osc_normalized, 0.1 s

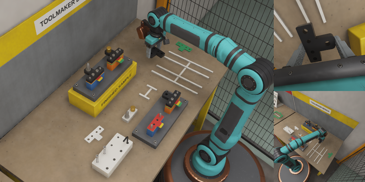R 529 -209 112, 0 0 -100, 32 95 0, 72. Camera 147 1043 1292, 22 -62 -76, -91 -41 7

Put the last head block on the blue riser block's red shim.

[-0.061, 0.023, 0.017, 0.001, -0.001, -0.097, -0.12]
